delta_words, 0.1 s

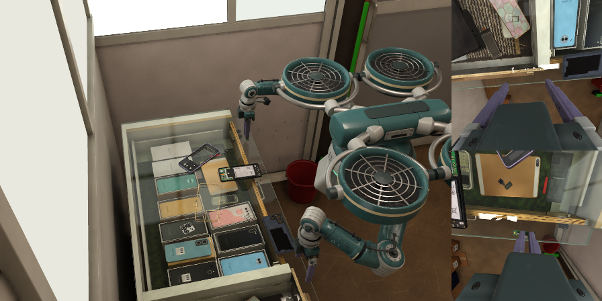R 87 1265 1462, 0 100 0, -22 0 98, 8. L 239 1228 791, 0 100 0, -22 0 98, 80. Camera 1305, 0 68 73, 100 0 0

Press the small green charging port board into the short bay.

R right 10 up 7 near 49 cw 1 close 2 L right 0
